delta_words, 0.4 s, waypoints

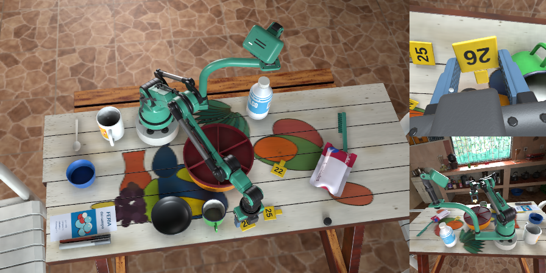R 155 1227 440, 0 100 0, -91 0 -41, 43. Camera 1300, 3 86 50, 100 -3 0

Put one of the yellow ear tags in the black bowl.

R left 79 up 31 away 10 cw 6 close 10
